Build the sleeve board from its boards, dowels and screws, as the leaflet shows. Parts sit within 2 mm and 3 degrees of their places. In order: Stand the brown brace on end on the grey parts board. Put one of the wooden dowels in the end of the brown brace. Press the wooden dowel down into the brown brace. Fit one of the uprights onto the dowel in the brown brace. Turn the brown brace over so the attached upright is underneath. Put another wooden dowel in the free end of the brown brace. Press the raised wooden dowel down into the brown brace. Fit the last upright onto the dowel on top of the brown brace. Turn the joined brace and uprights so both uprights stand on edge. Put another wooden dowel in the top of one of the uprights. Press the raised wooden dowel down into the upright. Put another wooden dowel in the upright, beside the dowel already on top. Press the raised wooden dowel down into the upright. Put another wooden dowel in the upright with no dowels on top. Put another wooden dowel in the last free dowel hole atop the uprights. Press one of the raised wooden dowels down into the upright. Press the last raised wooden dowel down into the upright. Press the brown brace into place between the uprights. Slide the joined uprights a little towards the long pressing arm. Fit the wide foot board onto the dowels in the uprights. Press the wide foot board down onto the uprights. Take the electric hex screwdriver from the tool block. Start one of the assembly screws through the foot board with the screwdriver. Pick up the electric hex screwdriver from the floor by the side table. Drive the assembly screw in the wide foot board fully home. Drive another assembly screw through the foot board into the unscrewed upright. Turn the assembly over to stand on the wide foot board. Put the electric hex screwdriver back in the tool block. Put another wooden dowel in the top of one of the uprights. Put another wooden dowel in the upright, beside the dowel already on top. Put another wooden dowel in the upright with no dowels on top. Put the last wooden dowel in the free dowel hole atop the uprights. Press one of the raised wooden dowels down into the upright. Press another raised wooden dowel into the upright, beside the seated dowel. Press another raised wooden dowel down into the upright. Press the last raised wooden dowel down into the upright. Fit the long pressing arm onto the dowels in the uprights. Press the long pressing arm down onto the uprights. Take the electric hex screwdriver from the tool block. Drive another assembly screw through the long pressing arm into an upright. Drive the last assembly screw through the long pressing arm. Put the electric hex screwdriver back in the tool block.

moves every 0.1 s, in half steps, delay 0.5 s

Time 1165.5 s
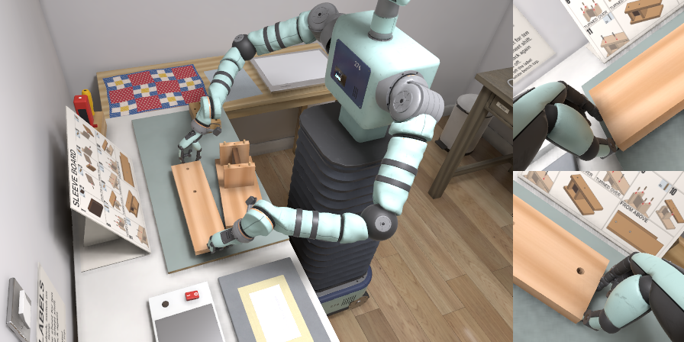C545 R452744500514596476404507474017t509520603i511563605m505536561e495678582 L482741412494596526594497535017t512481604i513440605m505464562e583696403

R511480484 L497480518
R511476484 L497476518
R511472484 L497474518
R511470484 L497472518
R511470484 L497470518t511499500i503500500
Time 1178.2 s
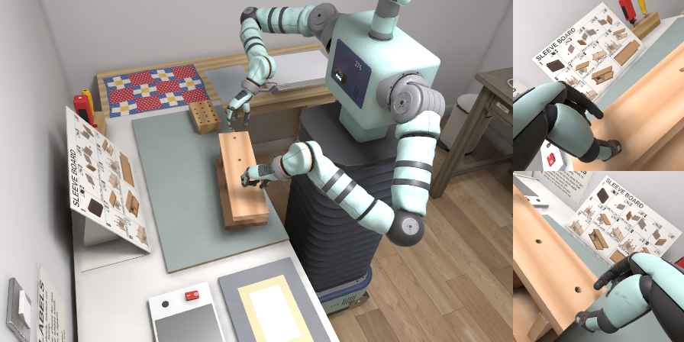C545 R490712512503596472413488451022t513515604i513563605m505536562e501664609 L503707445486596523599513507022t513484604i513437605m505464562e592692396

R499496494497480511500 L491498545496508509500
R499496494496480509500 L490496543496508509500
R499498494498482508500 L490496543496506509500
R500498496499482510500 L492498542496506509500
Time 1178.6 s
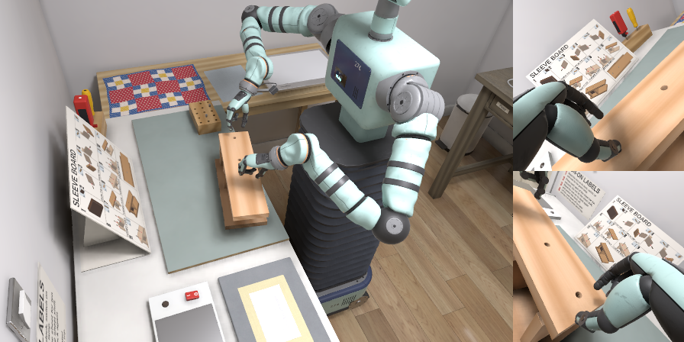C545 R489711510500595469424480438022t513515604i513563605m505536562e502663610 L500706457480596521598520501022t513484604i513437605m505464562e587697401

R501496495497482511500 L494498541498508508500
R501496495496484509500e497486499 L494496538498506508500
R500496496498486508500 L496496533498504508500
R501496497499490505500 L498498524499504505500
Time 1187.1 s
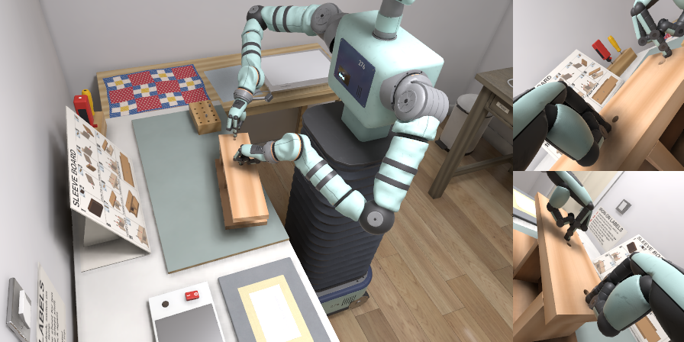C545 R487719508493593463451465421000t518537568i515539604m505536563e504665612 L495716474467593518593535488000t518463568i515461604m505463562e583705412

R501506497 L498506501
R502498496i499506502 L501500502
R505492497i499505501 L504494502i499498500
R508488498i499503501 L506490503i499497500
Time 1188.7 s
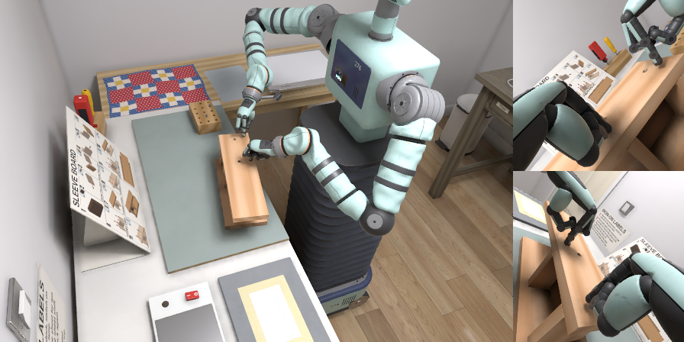C545 R495717507494593465450467420000t518537568i515540604m505536563e505667612 L503715478469594518594533488000t518464568i515462604m505463562e587708414

R499508498 L498512501i499496501
R499510498 L496516500
R499514498 L495518499
R496516498 L495520499i499498501
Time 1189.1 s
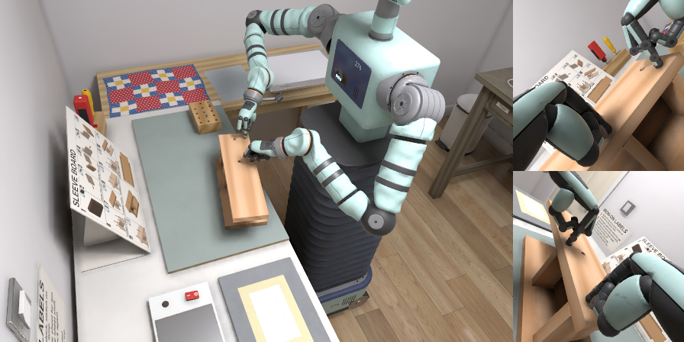C545 R495719507494593464450466420000t518537568i515540604m505536563e506669612 L503716478469593518594533488000t518463568i515462604m505463562e588708414

R494518497i500501500 L493522500
R493522495 L491526501i499497501
R491524496i499502501 L490528499i499495502
R491528496i499502501 L487532498i499494502
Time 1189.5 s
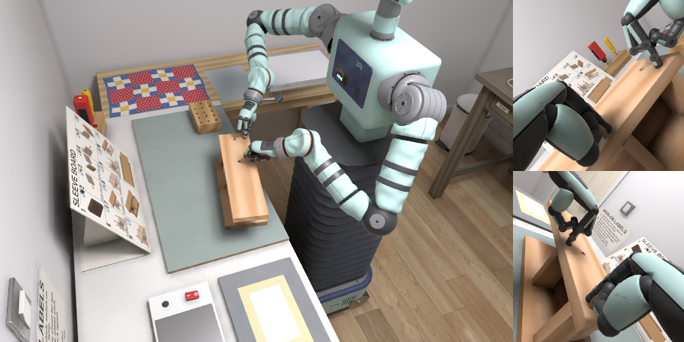C545 R495719507494593464450466420000t518537568i514540605m505536563e506669612 L503716478468593518593534488000t518464568i515463604m505463562e588708414

L486534499
hold
Li499494502
hold
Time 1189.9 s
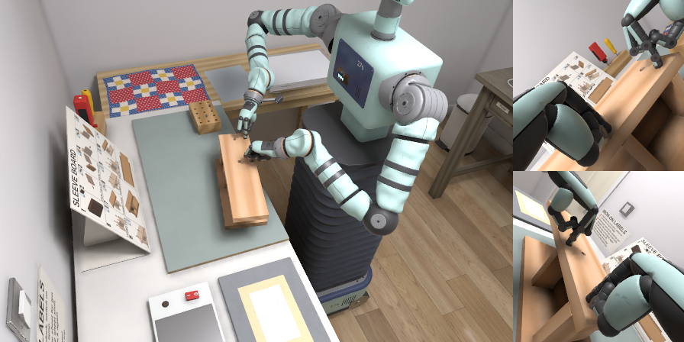C545 R495719507493593464450465420000t518537568i515539604m505536563e506669612 L503716478468593518593535488000t518463568i515461604m505463562e588708414

Li499493502
hold
hold
R491524496 L490528499
R494518497 L492522498i499492502
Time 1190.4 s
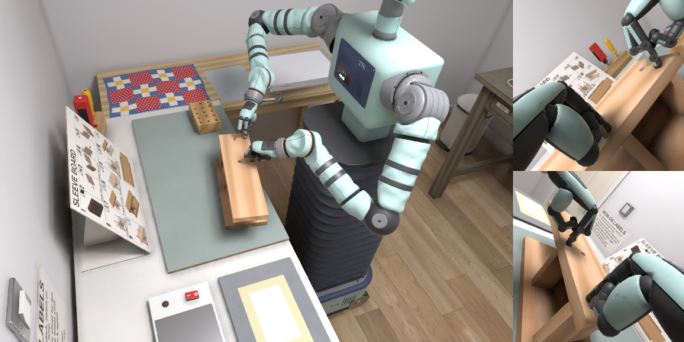C545 R495719507493593463450465421000t518537568i514540605m505536563e506669612 L503716478467593518593535488000t518463568i515462604m505463562e588708414

R496512498 L492516498
R499506498 L494508497
R502498499i500501500 L498502497
R502492499 L501496497
R496486498i500499500 L496488498i498493502
R492484498i500499500 L490484499
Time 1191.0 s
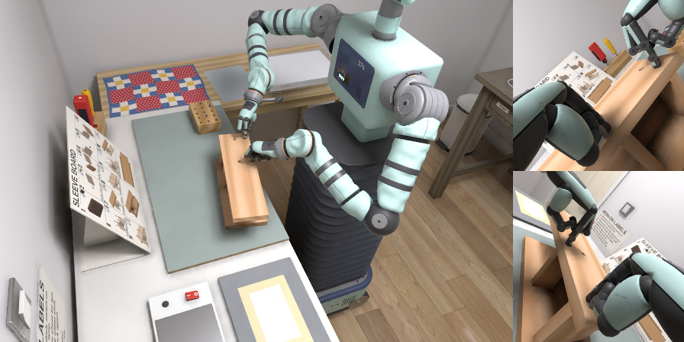C545 R495719507494593464450466420000t518537568i514540605m505536563e506669612 L504716478468593518593534488000t518463568i515461604m505463562e588708414

R479486496 L477486497i499500500
R465488492 L465490495i501504499e467484496
R455494491 L455494494
R453500491 L452498493i501504499
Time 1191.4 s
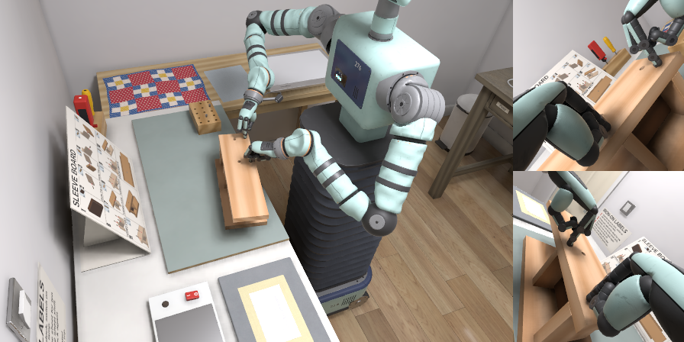C545 R495718507495593464450467420000t518537568i514541605m505536563e505668612 L503716478469594518594533488000t518463568i514458605m505463562e587708414

R460502491 L460502495
R471504494e487488486 L470504497
R485508497 L485506497
R495508499 L495508499
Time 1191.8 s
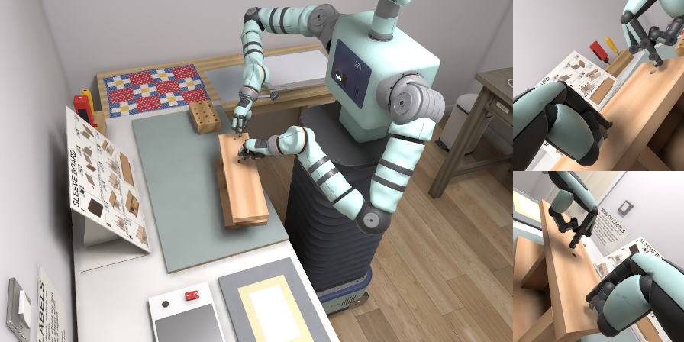C545 R489715506495593465450467420000t518537568i514540605m505536563e502664610 L496713477469594518594533488000t518463568i514457605m505463562e581705414

R499508498 L499508498
R499508498 L499508498
R499506498 L499508498
R501506497 L501510497
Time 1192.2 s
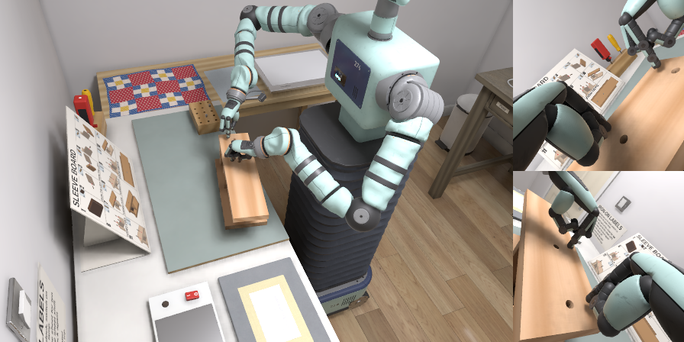C545 R480717504495593464450467420000t518537568i514540605m505536563e500662608 L487715476470594518594533488000t518463568i515460605m505463562e576703415

R498510497 L499512498i499499500
R496514498 L496516498
R496516498 L496518498
R494518497i500501500 L495520496
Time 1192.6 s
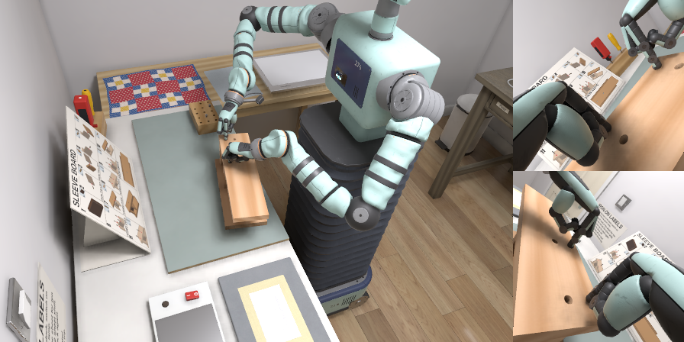C545 R479719504494593464450466420000t518537568i514540605m505536563e500663607 L487716476469593518594533488000t518463568i515460604m505463562e576704415

R494522497 L494522497
R494524497i500502501 L493526495
R493526495 L491528496
R493530495 L491530496
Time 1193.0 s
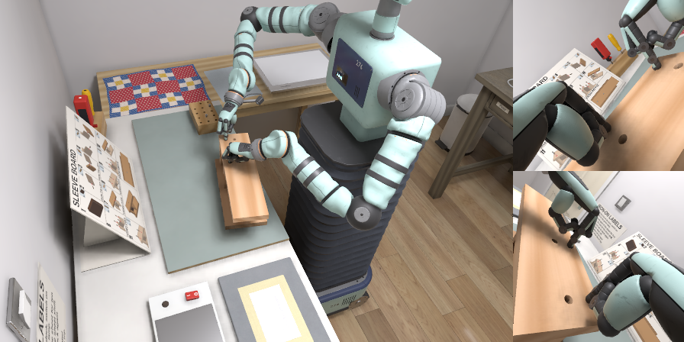C545 R479719504494593464450466420000t518537568i515539604m505536563e500664607 L487716476468593518593534488000t518463568i515461604m505463562e576704415

hold
Ri499503501
hold
hold
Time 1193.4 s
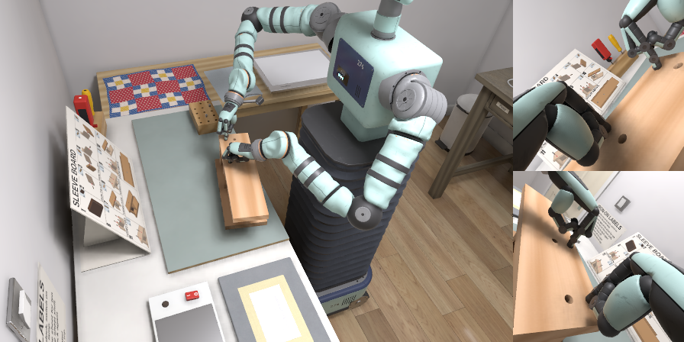C545 R479719504493593463450465420000t518537568i515539604m505536563e500664606 L487716476468593518593535488000t518463568i515460604m505463562e576704415

Ri499504501
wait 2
R493524495i499503501 L493526495
R495518496 L494520497i499498500
R498512497 L496512498
R499504498i499505501 L501506497
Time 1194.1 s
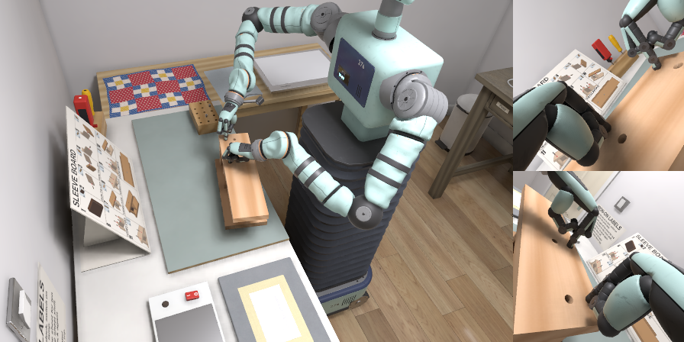C545 R479719504493593463450465421000t518537568i515539604m505536563e500664606 L487716476467593518593535488000t518463568i515460604m505463562e576704415

R499498498 L501500497
R500486500 L502494499
R502466503501500502500i499505501 L502482499
R502454511503500505500i500503501 L503470501
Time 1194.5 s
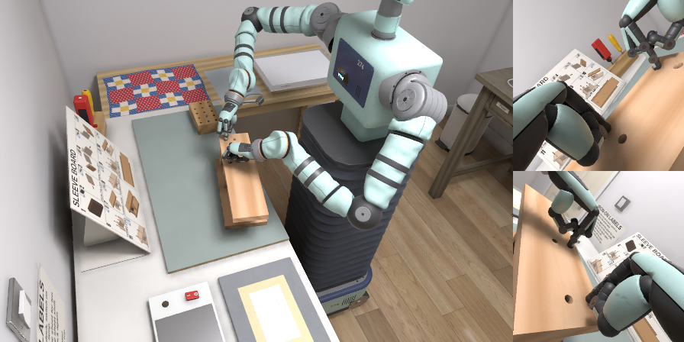C545 R479719504494593464450466420000t518537568i515539604m505536563e500664607 L487716476468593518593534488000t518463568i515461604m505463562e576704415

R494462529510502513500i500501500 L500462504497504499500i500499500
R483476547516504519500i500499500 L495462507496510498500e464472486
R474486555519504524500 L489472509495514496500i500499500
R471494557518504527500i500501500 L483486507494516494500i500499500
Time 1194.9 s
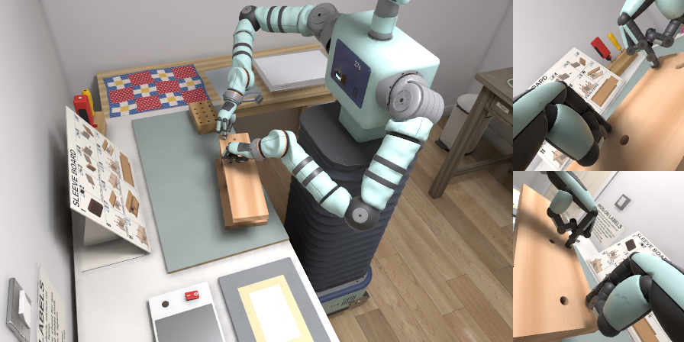C545 R479716504494593465450467420000t518537568i514540605m505536563e500661608 L486715475470594518594533488000t518463568i515461604m505463562e576704415

R470494559518504527500 L482492506494516494500i500499500
R473494560519504524500 L483494507494516494500i500499500
R474494559519504524500i500499500 L484494509494516494500i500499500
R474492559520504526500i500498500 L484494509491516493500i499500500
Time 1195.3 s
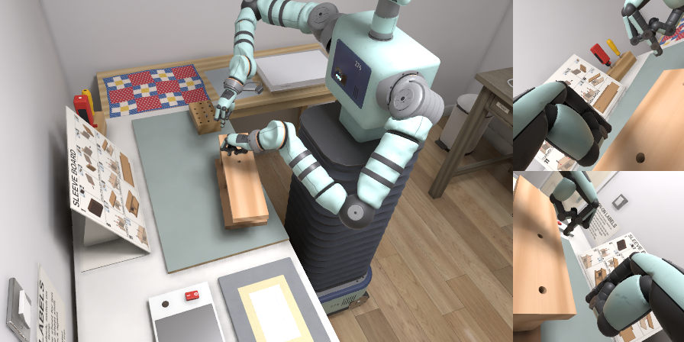C545 R474709513481595475453468418000t518537568i515540604m505536563e502653613 L485708477472595517593531481000t518463568i515462604m505463562e569699412

R473492557520506526500i500499500 L482492508491516493500i499500500
R472494556518506527500i500501500e517482518 L482492508494516494500i500499501
R472496556518504527500 L482492508494516494500i500498501e471472506
R474496555520504526500 L482492508494516494500i500498501
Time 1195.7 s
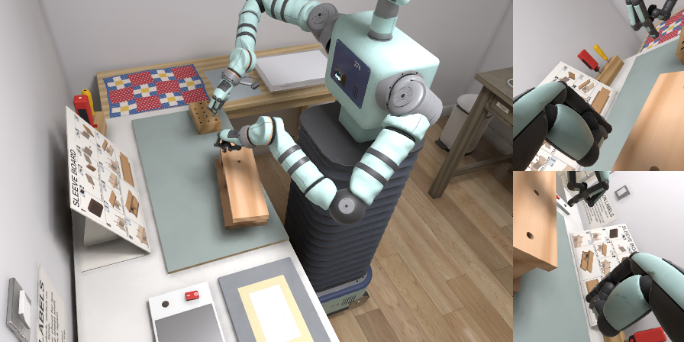C545 R466708529459591490457471415000t518537568i515540605m505536563e507648619 L480707479480597515591524467000t518464568i515463604m505463562e562692411

R475492556520506526500 L482490508494516494500
R476496558519506524500i500501500 L484498509494516494500
R474494559518504527500 L484494509493516495500
R473496560518504527500i500501500 L482492508493516495500
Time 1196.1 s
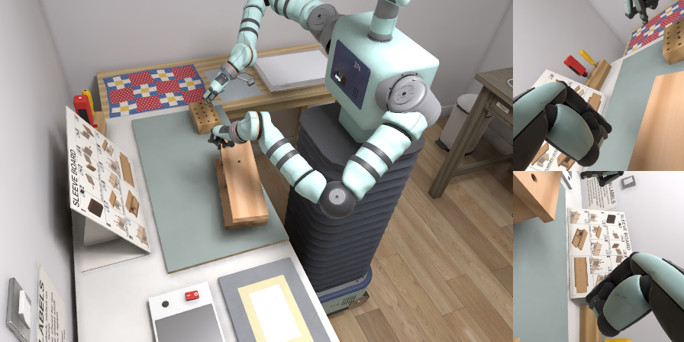C545 R460707541444583502459474413000t518537568i515539604m505536563e512644624 L477707481486598512588518456000t518463568i515462604m505463562e554686412

R471496557520506526500i500501500 L482492508494518494500
R470496555520506526500 L482494506494516494500
R472498556517506525500i500501500 L482494506494516494500
R473498557517506525500 L483492507493516495500
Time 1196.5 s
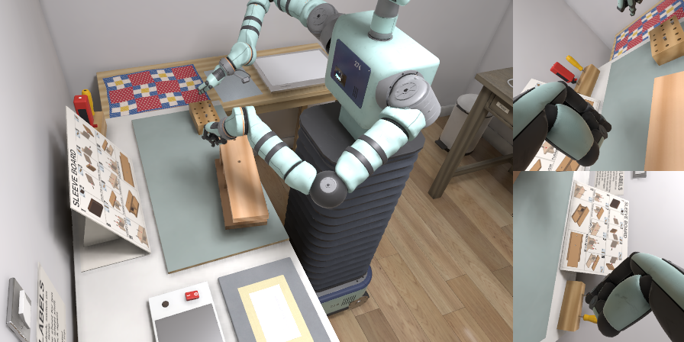C545 R452704556427567516461479410000t518537568i515538604m505536563e517642627 L472705484492599508581511443000t518463568i515460605m505463562e548679415

R473496557520504526500i499500500 L484492509493516495500
R473496557520504526500 L483492507493516495500
R472496556518506527500i500501501 L484492509494516494500
R471494557518506527500i500502501 L484492509494516494500
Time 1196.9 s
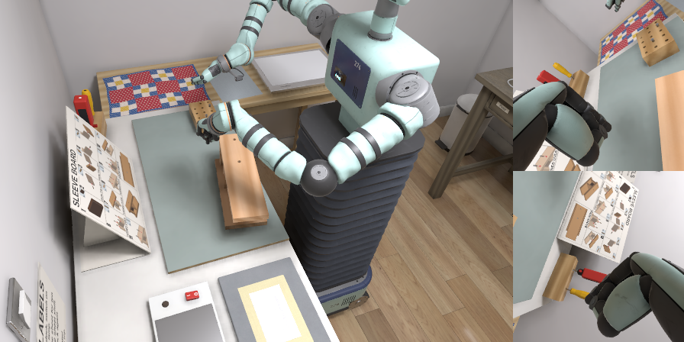C545 R445703568418551526460483410000t518537568i515537604m505536563e520642629 L468705485498600504574505433000t518463568i515460605m505463562e542674419

R471496557519504524500i500502501 L482492508493516495500
R472498556519504524500 L482494508493514495500
R477498548515504521500 L488494507495512496500
R484498540512504516500e493512495 L491492505496510498500
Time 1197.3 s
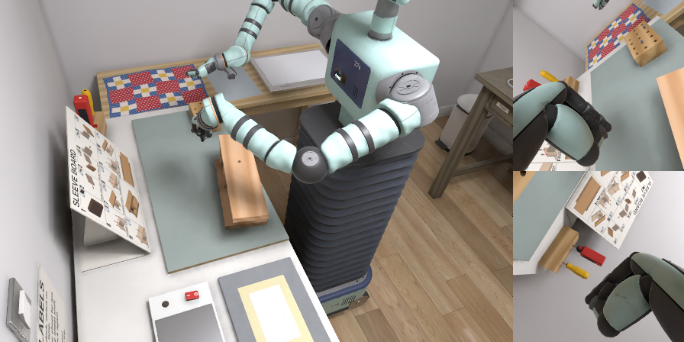C545 R438702582411527536460489409000t518537568i515538604m505536563e521644630 L463704487503600498564497423000t518463568i515460605m505463562e537669426

R489496525507504512500 L495494503497506499500
R495496512504502507500 L499496498497504499500
R500496504
hold
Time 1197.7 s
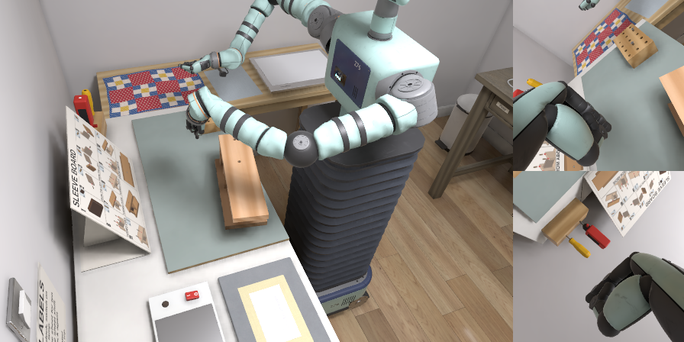C545 R432702594409507540459493409000t518537568i515540605m505536563e522647630 L460703489507600493555491417000t518463568i515460605m505463562e532665434

hold
hold
hold
hold
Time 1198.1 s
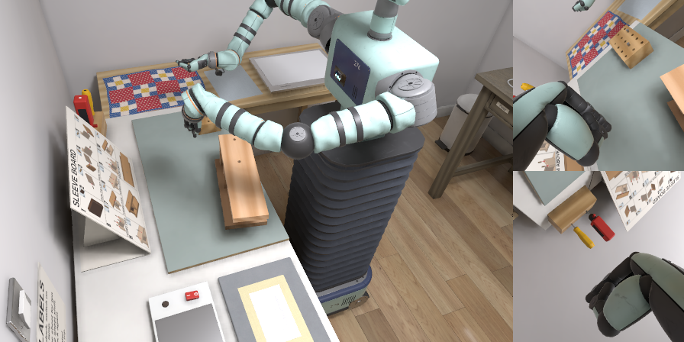C545 R430701597409502542458494409000t518537568i515540605m505536563e521648630 L459703489507599491553489416000t518463568i515460605m505463562e531663437

R503494498
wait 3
Rt500500502i499503501
Rt499498514i499514503m499501509
Rt497484532i500531503m499511528
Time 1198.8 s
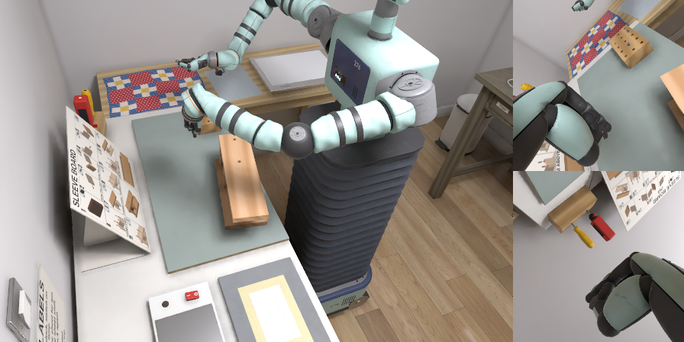C545 R430701597409502542458494409000t518537568i515540605m505536563e521648630 L459703489507599491553489416000t518463568i515460605m505463562e531663437

Rt496464534i501540500m498537540
Rt496456522i503538497m499549533
Rt497465507i502524496m499544516
Rt499483500i503513497m500523503
Rt500493499i502506498m500510499
Rt500497499
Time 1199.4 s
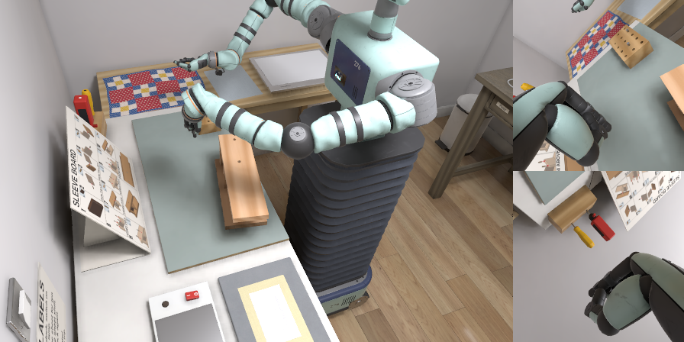C545 R430701597409502542458494409033t515517602i515570608m504554598e521648630 L459703489507599491553489416000t518463568i515460605m505463562e531663437

B500499501
Ri500503499 B499496508
B497490520
B496483533
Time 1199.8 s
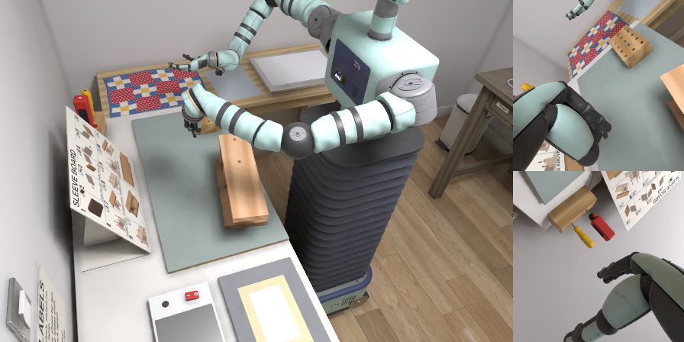C545 R430701597409502542458494409081t513491604i518586605m503588605e521648630 L459703489507599491553489416000t518463568i515460605m505463562e531663437

B495476544
R500500504 B493471553
B492467561
B492464568
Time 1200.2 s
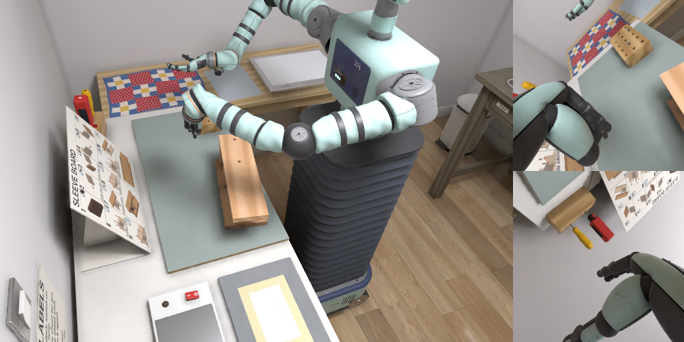C545 R428701594408502539461494408081t513490603i518587605m503590605e517648630 L459703487507599492555489417000t518463568i515460605m505463562e533663438

B492462572
B492461574
B492461574
B492462571
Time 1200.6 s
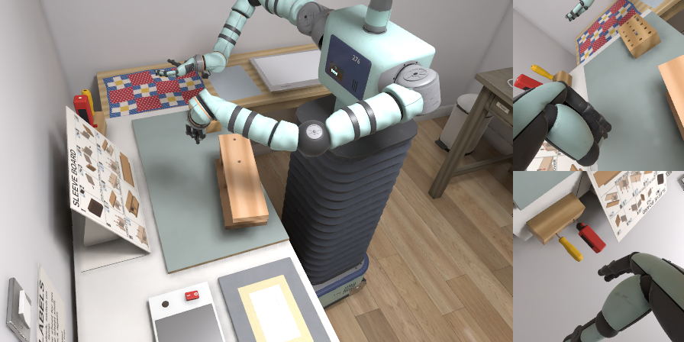C545 R414701580403502524476494403081t513490603i518588605m503590605e497648630 L463702480509599493568489427000t518463568i515460605m505463562e543663442

B493464567
B493467560
B494472551
B495478541
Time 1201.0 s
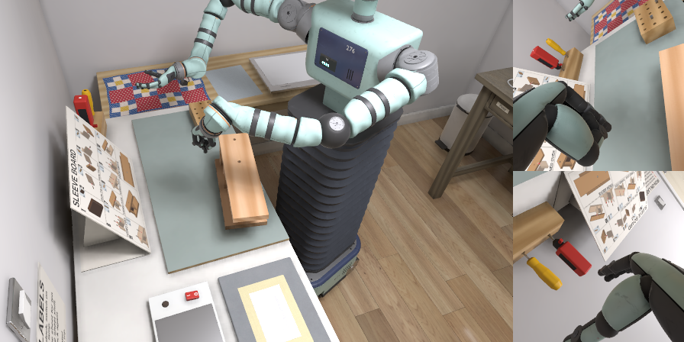C545 R399701553400502498502494400081t513490603i518588605m503590605e469648623 L471703468510599495584489447000t518463568i515460605m505463562e557663451

B496485530
B498491518
hold
hold
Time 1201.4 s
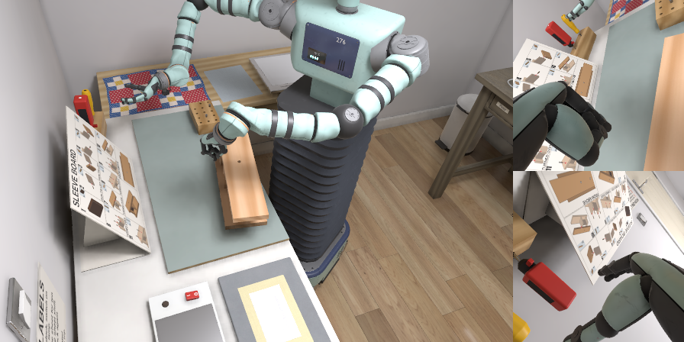C545 R391701533402502481519494402081t513490603i518588605m503590605e448648613 L478702462511599497592489463000t518463568i515460605m505463562e566663461

hold
hold
hold
hold
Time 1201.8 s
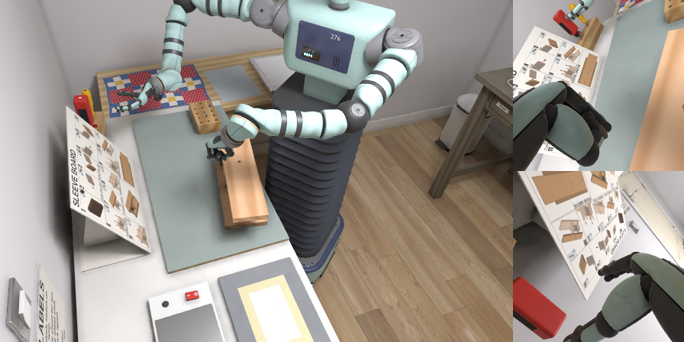C545 R391701527403502476524494403081t513490603i518588605m503590605e441648609 L480703460511599498594489467000t518463568i515460605m505463562e569663464

hold
hold
hold
hold
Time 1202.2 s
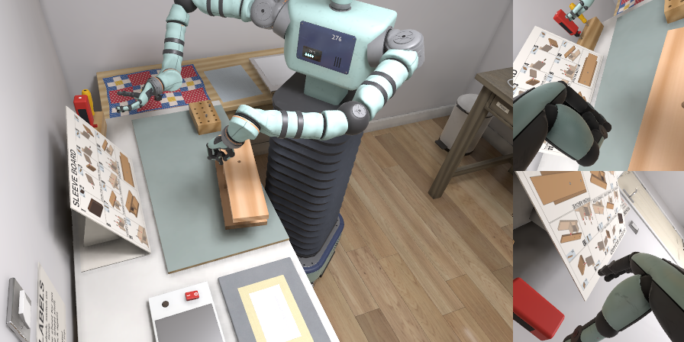C545 R391701527403502476523494403081t513490603i518588605m503590605e441648609 L480703460511599498594489467000t518463568i515460605m505463562e569663464

hold
hold
hold
hold
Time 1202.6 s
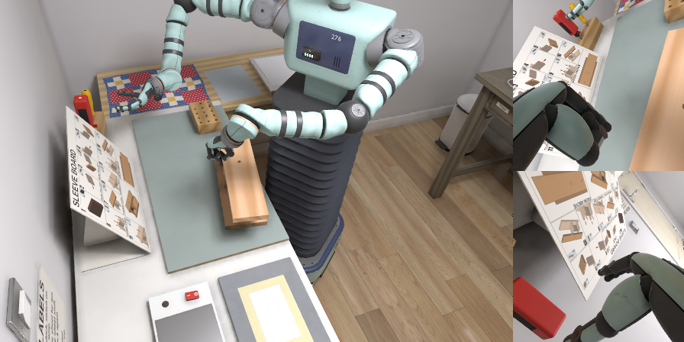C545 R391701527403502476523494403081t513490603i518588605m503590605e441648609 L480703460511599498594489467000t518463568i515460605m505463562e569663464

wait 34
R500496500t500505501i500498500m500498500
R497498499500502500500i500496501m500494501
R492498498499504498500m500494500
R485498497500504496500t500511503i500497501m500497501
R476502495500504496500t500501501i500502499m500498500
R473504493500506496500
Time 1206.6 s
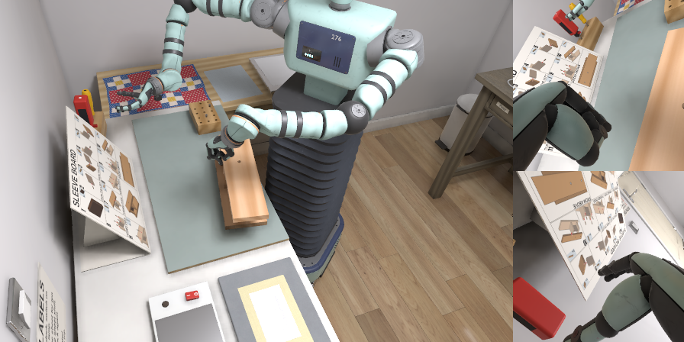C545 R391701527403502476523494403081t513490603i518588605m503590605e441648609 L480703460511599498594489467000t518463568i515460605m505463562e569663464

R471502494500508496500
R469500495500508496500
R469500495500508496500
R469500495500506496500
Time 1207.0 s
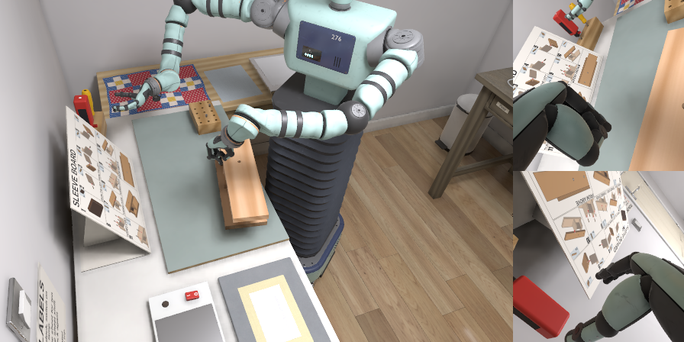C545 R386702526402504479520493402072t513499605i517581607m503585606e441649607 L480703460511599498594489467000t518463568i515460605m505463562e569663464

R471502494499506494500
R471502494499508494500
R468500493500506496500
R467500496501504497500
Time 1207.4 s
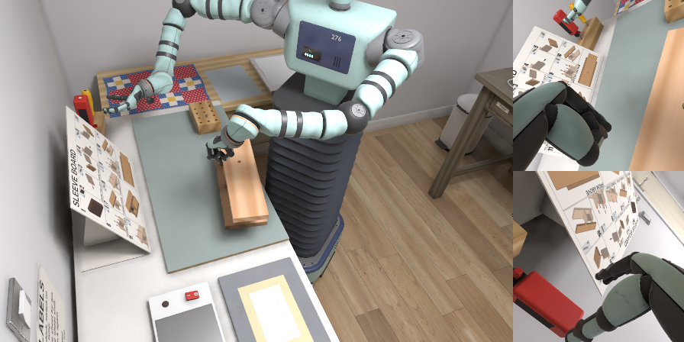C545 R379703525402507484515493401074t513495605i517580607m503584605e440652604 L480703460511599498594489467000t518463568i515460605m505463562e569663464

R468500498
R468500498500502500500
R468498498
R470498497
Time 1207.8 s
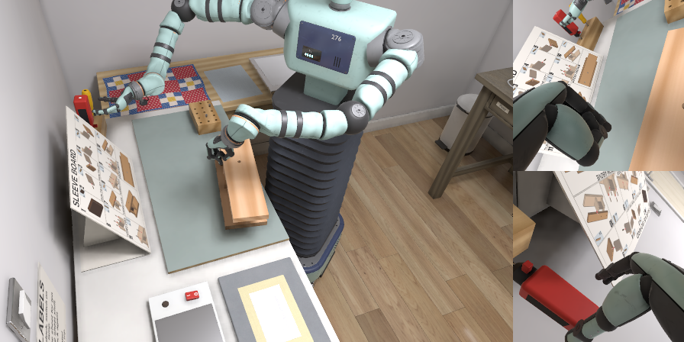C545 R372705524401511489510491401074t513495605i517580607m503583605e440655601 L480703460511599498594489467000t518463568i515460605m505463562e569663464

R476500498
R484500500
R491496501
R496496500
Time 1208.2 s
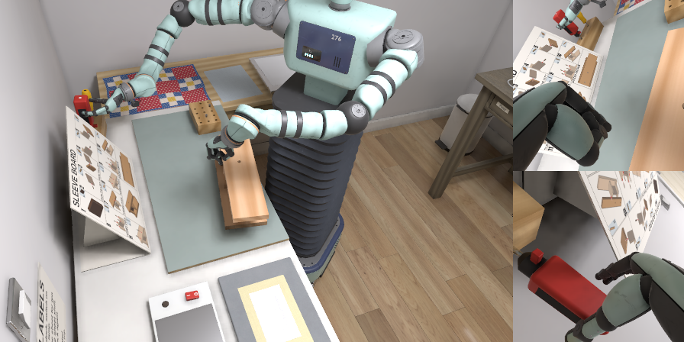C545 R363706523401512491508492401074t513495605i517580607m503583605e439658597 L480703460511599498594489467000t518463568i515460605m505463562e569663464

R500496500
hold
hold
hold
